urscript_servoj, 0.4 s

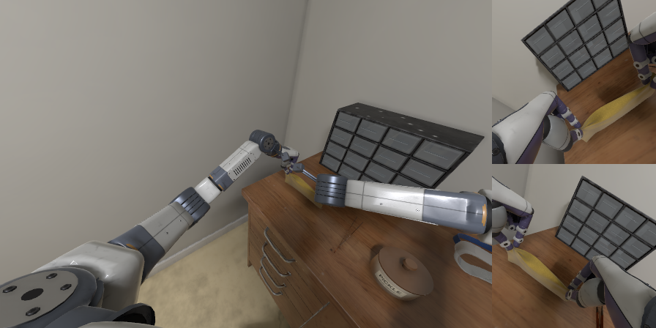R joints 95 26 -108 106 -139 84 -61, 604 -75 999, 24 6 -97, 88 -44 19, 0, tips 14 35 126, 17 48 125, 7 45 62, -10 43 56, -22 42 51. L joints 55 15 -35 73 51 -66 -8, 707 55 998, 10 -19 -98, -77 61 -19, 0, tips 15 -31 124, 18 -45 123, 6 -45 63, -10 -43 56, -22 -42 51. Torso joints 732. Base. Camera 130 32 1456, 73 29 -61, 37 -93 0
servoj([1.6653, 0.4458, -1.8853, 1.8526, -2.4185, 1.4619, -1.0678]) # right
rq_move(255) # right
set_thumb([0.014, 0.035, 0.126]) # right
set_index([0.017, 0.048, 0.125]) # right
set_middle([0.007, 0.045, 0.062]) # right
set_ring([-0.010, 0.043, 0.056]) # right
set_little([-0.022, 0.042, 0.051]) # right
servoj([0.9548, 0.2626, -0.6051, 1.2751, 0.8987, -1.1588, -0.1407]) # left
rq_move(255) # left
set_thumb([0.015, -0.031, 0.124]) # left
set_index([0.018, -0.045, 0.123]) # left
set_middle([0.006, -0.045, 0.063]) # left
set_ring([-0.010, -0.043, 0.056]) # left
set_little([-0.022, -0.042, 0.051]) # left
set_torso([0.732])
set_base([0.000, 0.000, 0.0000])

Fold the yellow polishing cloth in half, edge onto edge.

servoj([1.5945, 0.2539, -2.0027, 1.9187, -2.5629, 1.6812, -0.8386]) # right
rq_move(254) # right
set_thumb([0.017, 0.058, 0.118]) # right
set_index([0.020, 0.032, 0.118]) # right
set_middle([0.007, 0.046, 0.062]) # right
set_ring([-0.010, 0.043, 0.055]) # right
set_little([-0.022, 0.041, 0.051]) # right
servoj([0.6734, 0.4423, -0.5335, 1.5717, 0.9489, -0.9860, -0.1672]) # left
set_thumb([0.019, -0.063, 0.111]) # left
set_index([0.024, -0.017, 0.106]) # left
set_middle([0.006, -0.044, 0.063]) # left
set_little([-0.021, -0.041, 0.052]) # left
set_torso([0.733])
